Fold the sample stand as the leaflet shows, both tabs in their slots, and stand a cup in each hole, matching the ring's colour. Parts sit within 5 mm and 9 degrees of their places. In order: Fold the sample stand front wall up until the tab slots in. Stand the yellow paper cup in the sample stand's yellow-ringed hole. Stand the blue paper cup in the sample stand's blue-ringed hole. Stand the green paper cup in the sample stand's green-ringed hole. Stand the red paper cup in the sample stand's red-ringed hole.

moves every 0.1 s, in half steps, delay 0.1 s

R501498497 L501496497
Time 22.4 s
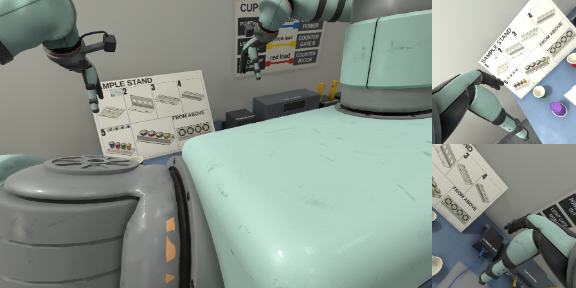C531 R525539419500600501463499593081t513490603i518589604m503590605e608502385 L432541367500600499538499408081t513510603i518411604m503410605e403523285

B495500500
B482500500
B467500500
B457500500
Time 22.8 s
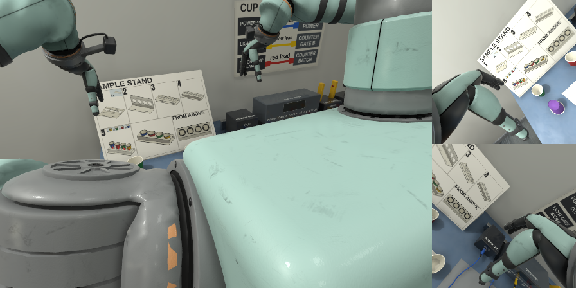C531 R526540416500600500463500593081t513490603i518589604m503590605e610502381 L433542364500600498538498408081t513510603i518411604m503410605e405522281

B454500500
L504496494 B460500500
R497504509 B473500500
hold
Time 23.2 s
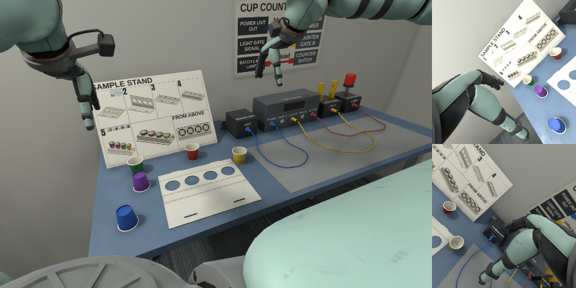C531 R535537395499600502462498593081t513490603i518589604m503590605e617502364 L442539342500600500538500408081t513510603i518411604m503410605e412522264

hold
hold
hold
hold
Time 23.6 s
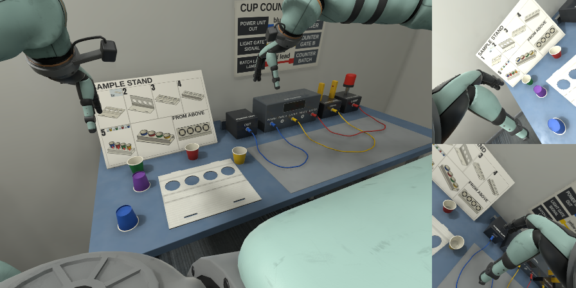C531 R534540399500600500463500593081t513490603i518589604m503590605e617503362 L440542346500600498538498408081t513510603i518411604m503410605e413523262

hold
hold
hold
hold
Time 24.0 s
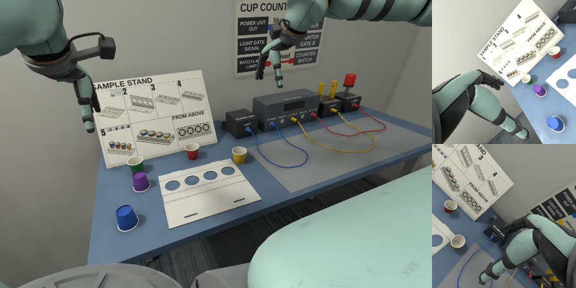C531 R535538396500600501463499593081t513490603i518589604m503590605e618502362 L441540343500600499538499408081t513510603i518411604m503410605e413522262

hold
hold
Li499500500m500507500
Li497500500m500525495
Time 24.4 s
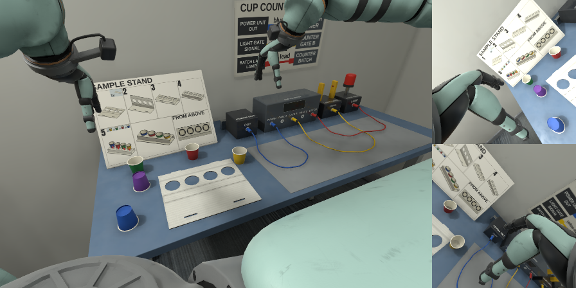C531 R534539397500600501463499593081t513490603i518589604m503590605e618502362 L441541344500600499538499408081t513510603i518411604m503411605e413522262

Li496500500m501545478
Li496500500m502543461
Li498500500m500526465
Lm500508482
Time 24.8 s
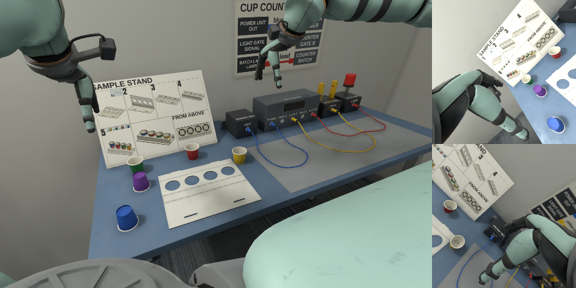C531 R534539397500600501463499593081t513490603i518589604m503590605e618502362 L441541344500600499538499408065t513510603i514411604m504455584e413523262

Lm501502492
hold
hold
Ri499500500m500493500 Lm500500499
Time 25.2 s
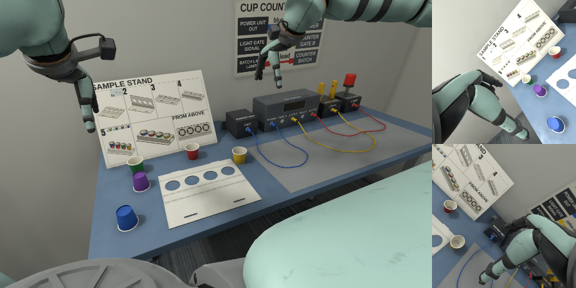C531 R535539396500600501463499593081t513490603i518589604m503590605e618502362 L441541344500600499538499408061t513511603i513411604m505464563e413522262

Ri497500500m500474495
Ri496500500m501455478
Ri496500500m502457461
Ri498500500m500475465
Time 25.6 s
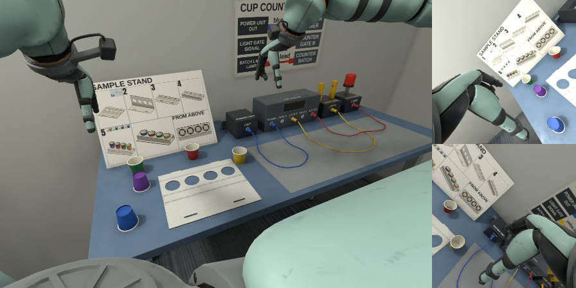C531 R534539397500600501463499593068t513490603i515589604m505552592e618502362 L441541344500600499538499408061t513511603i513411604m505464562e413522262

hold
Rm501498494
Rm501499497
R499498498t500501500 L504498499
R496506499 L510504499501506504500
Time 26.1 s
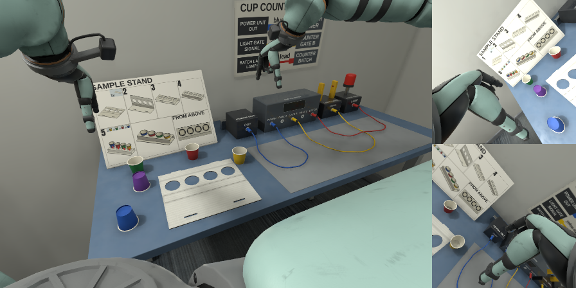C531 R534539397500600501463499593061t513489603i513589604m505536564e618502362 L441541344500600499538499408061t513511603i513411604m505464562e413522262

R491514499t500502501 L520512495502514506500
R487522498t500501500i500498500 L528520495505520509500
R485528499t500502501i500497501 L534526495506524511500
R483532499i499498501 L535530492504526511500
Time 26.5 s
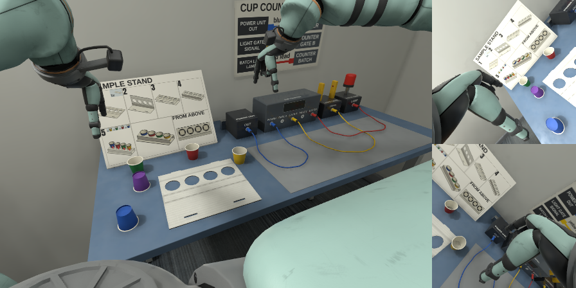C531 R532542397500600501463499593058t513491604i513588604m505536563e616504363 L445544343496600501530502405061t513511603i513411604m505464562e412525262

R483532499t500502501i499498501 L535528492504526513500
R481530500500502500500 L535528492506526513500
R481530500t500503500i500498500 L537528492506528511500
R482530498t500504501i500496501 L535530492506528511500
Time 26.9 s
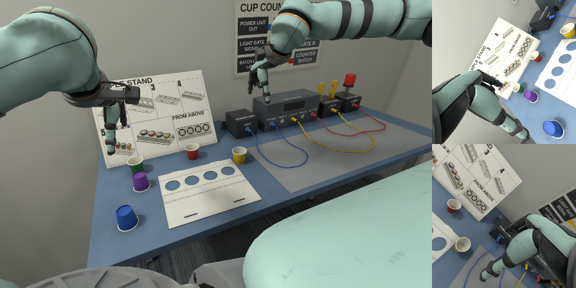C531 R529549397500600500463500593055t513493604i513585605m505536563e612507365 L451550342488599506512508401061t513511603i513411604m505464562e412530261

R482530498t500510502i500490502m500500498 L536530494506526511500
R483532499t500502500i500499500m500501500 L536530494504526511500
R484532501t500505501i500494501m500500499 L536530494504526513500
R484530501t500495498i500503498m500500501 L536530494506526513500
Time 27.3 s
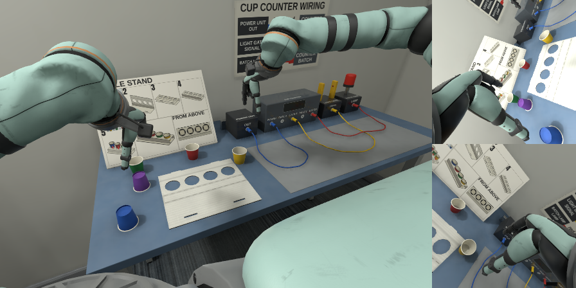C531 R524557397500600500463500593044t513500606i513578607m505536562e607510367 L459558341480597514488512401061t513511603i513411604m505464562e412536262

R483530499501502502500t500499496i500500496 L536528494506526511500e506542511
R482530498t500503500i500498500m499500500 L536528494504526511500
R480530498t500514501i501487500m500500497 L534532495504526513500
R481530500t500500497i500500496m500501500 L534532495506526513500
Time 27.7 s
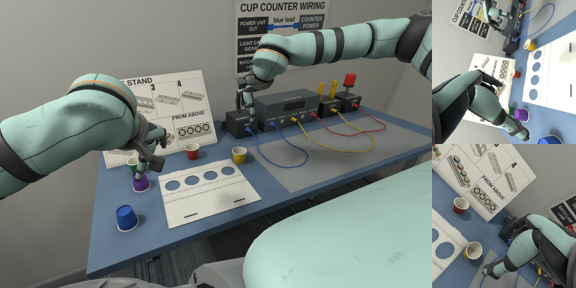C531 R519565398500600500464499593045t513500604i513578604m505536562e603514369 L467565340475594523467514407061t513511603i513411604m505464562e413544264

R481530500t500501498i500501499m500500501 L536532494506528511500e511550507
R481528500t500508499i500495500m500500499 L536530494504526511500e528598514
R483526499t500498496i500501495m500500501 L535526497504524511500e579684526
R487518498t500500496i500501498 L528520497505520509500e622708529
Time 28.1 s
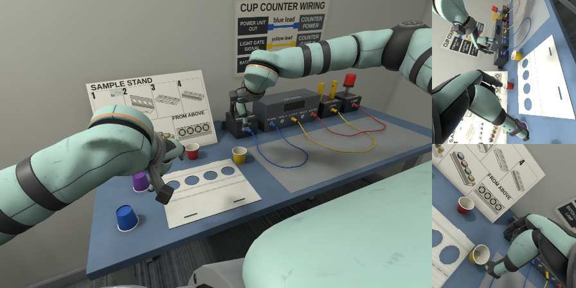C531 R515572398500600500464499593037t513506603i513573604m505537562e598518370 L474573340472590532448513416061t513511603i513411604m505464562e416558266

R493514498t500503500i500497500m500500499 L518516496504512507500e639670523
R495510497t500496498i500502497m500500501 L516506499504510507500e669638532
R495510497t500500499i500499499m500499500 L516502499504510507500e726618544
R493514498500502500500t500508497i500493498m500500498 L517516494501510508500e765582541
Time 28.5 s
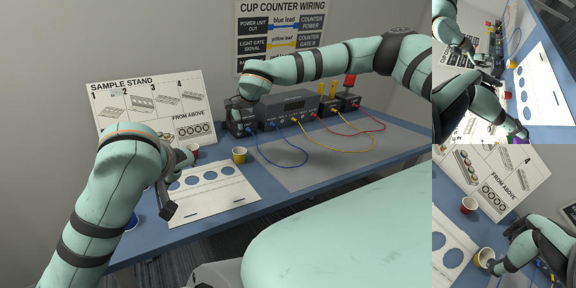C531 R512576398500600501464499593033t513508602i513570602m505537561e595521371 L478577340472588539437514424061t513511603i513411604m505464562e446596271

R489520499t500498496i500502496m500500501 L523528492499514511500e721536518
R487522500t500500499i500500499m500500501 L525524494501516510500e633508499
R489512499t501507499i501493498m500500499 L513510496e556500496
Rt500498497i500503499m500501500 L501500497499502504500
